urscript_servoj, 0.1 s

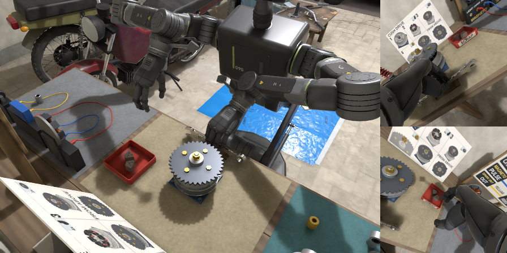R joints 126 40 -86 111 78 -90 71, 521 -124 182, 0 0 -100, 100 -1 0, 59, tips 15 10 124, 24 83 125, 6 84 125, -10 40 66, -21 39 59. L joints 127 29 -115 139 44 -77 116, 440 45 36, 21 -11 -97, -97 11 -22, 1, tips 16 -37 124, 21 -54 126, 4 -53 125, -12 -51 122, -28 -50 109. Torso joints 145. Base. Camera 976 347 713, -57 -42 -70, -59 81 0
servoj([2.2041, 0.6939, -1.5006, 1.9395, 1.3679, -1.5625, 1.2456]) # right
rq_move(100) # right
set_thumb([0.015, 0.010, 0.124]) # right
set_index([0.024, 0.083, 0.125]) # right
set_middle([0.006, 0.084, 0.125]) # right
set_ring([-0.010, 0.040, 0.066]) # right
set_little([-0.021, 0.039, 0.059]) # right
servoj([2.2169, 0.5126, -1.9987, 2.4268, 0.7599, -1.3413, 2.0291]) # left
rq_move(252) # left
set_thumb([0.016, -0.037, 0.124]) # left
set_index([0.021, -0.054, 0.126]) # left
set_middle([0.004, -0.053, 0.125]) # left
set_ring([-0.012, -0.051, 0.122]) # left
set_little([-0.028, -0.050, 0.109]) # left
set_torso([0.145])
set_base([0.000, 0.000, 0.0000])

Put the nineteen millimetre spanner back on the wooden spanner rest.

servoj([2.2015, 0.6943, -1.5020, 1.9403, 1.3663, -1.5608, 1.2463]) # right
set_thumb([0.016, 0.009, 0.124]) # right
set_index([0.024, 0.084, 0.125]) # right
set_little([-0.021, 0.039, 0.060]) # right
servoj([2.1932, 0.4811, -2.0507, 2.4806, 0.6022, -1.4638, 2.1379]) # left
rq_move(255) # left
set_thumb([0.016, -0.051, 0.119]) # left
set_index([0.020, -0.044, 0.123]) # left
set_middle([0.004, -0.050, 0.124]) # left
set_ring([-0.012, -0.049, 0.121]) # left
set_little([-0.028, -0.051, 0.109]) # left
set_base([0.000, 0.000, -0.0004])
